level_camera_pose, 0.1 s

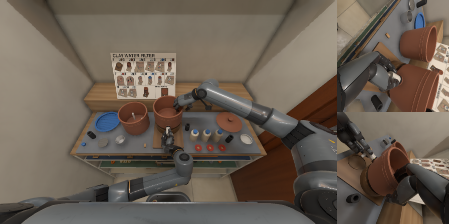R 88 520 461, 0 97 26, -100 0 0, 36, tips 17 20 123, 26 73 125, 6 74 124, -15 73 121. L -4 582 332, 1 0 100, 56 -83 -1, 16, tips 16 -29 123, 25 -61 124, 6 -63 124, -14 -43 56. Base. Head 0 50. Camera 711, 0 77 64, 100 0 0
R522630365500597526400500500036t500500500i500500500m500500500r500500500 L499645333501500600556417499016t500500500i500500500m500500500r500500500 B500500500 E500500

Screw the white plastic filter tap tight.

R522630365500597526400500500037m500501500 L499646333501500600571430499002t501478493i499509497m500511496 E501500
